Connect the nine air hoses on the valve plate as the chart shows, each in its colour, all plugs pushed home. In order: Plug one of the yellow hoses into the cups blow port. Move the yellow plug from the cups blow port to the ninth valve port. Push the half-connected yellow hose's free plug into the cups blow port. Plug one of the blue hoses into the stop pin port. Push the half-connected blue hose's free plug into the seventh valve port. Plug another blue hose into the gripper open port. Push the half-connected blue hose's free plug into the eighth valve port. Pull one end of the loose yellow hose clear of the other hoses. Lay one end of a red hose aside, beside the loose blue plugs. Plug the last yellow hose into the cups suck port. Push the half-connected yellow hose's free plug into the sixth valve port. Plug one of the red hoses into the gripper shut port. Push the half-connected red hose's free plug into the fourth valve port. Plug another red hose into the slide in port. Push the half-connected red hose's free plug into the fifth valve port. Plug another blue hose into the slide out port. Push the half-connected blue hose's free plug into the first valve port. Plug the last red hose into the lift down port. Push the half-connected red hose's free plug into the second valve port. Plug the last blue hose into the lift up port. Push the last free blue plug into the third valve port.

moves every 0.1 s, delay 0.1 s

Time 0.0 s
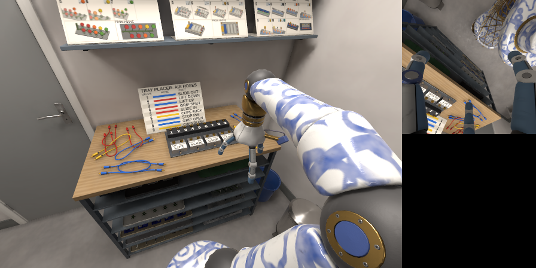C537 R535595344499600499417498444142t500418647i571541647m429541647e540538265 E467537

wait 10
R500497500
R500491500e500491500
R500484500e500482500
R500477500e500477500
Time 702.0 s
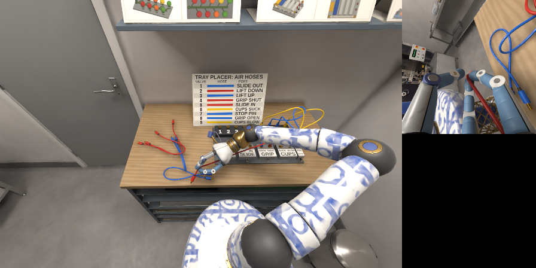C550 R499650334419547464543588520006t500483646i507505646m494504645e604587306 E500550

R492501497
R491501498
R491500498
R491500498500501500500
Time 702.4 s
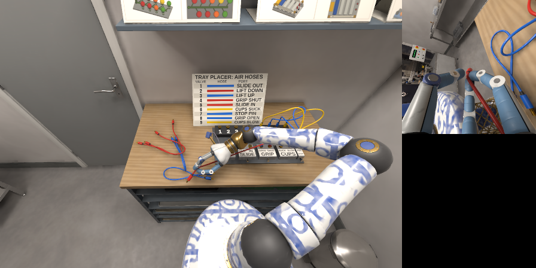C550 R496650334419547465542588520006t500483646i507505646m495505645e603587307 E500550

R501500499500500500500
hold
hold
hold
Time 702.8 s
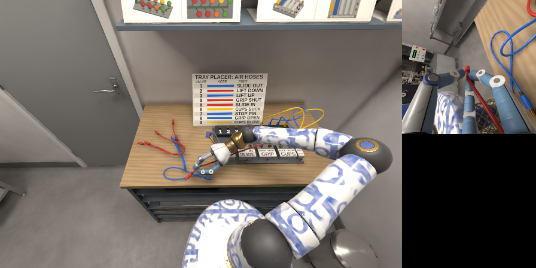C550 R497650334419547465542588520006t500483646i507504646m495505645e604587307 E500550

hold
hold
R497500498
R495500498
R493500498
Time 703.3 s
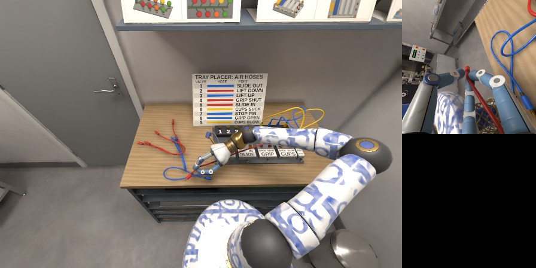C550 R496650334419547465542588520005t500483646i507504646m496505645e603587307 E500550

R492500498
R492500498500501500500
R493501499
R494500500m500498500
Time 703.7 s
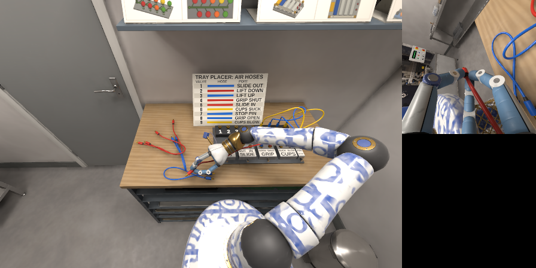C550 R494650333419547465542588520006t500483646i507504646m494505646e603587309 E500550

R494500500t500501500i498499499m501497500
R493499499i496499498m501496499
R493499499t500502500i495498497m502495498
R493500500500501500500i494498497m503494498
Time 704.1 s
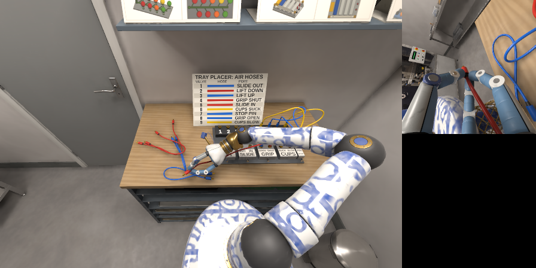C550 R491650333419547465542588520005t500483647i506504646m494504646e601587310 E500550

R493500500i493497497m504493497
R494500500t500502499i493497496m504492496
R501500499
R503500499
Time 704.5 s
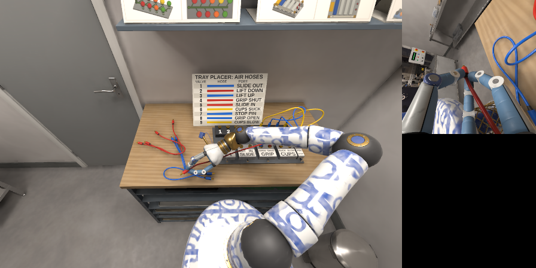C550 R490650334418547466542588520004t500483647i505503645m493503646e601587311 E500550

hold
hold
hold
Rt500501500i501500500m502500499
R499499499t500504501i503502502m500503501
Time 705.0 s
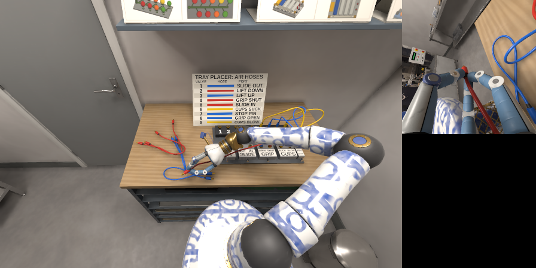C550 R491650334418547466542588520004t500483647i504503645m493503646e601587310 E500550

hold
Rt500504501i502500502m501501501
R499500499t500504501i500498501m501497501
Rt500504501i498496500m501493500
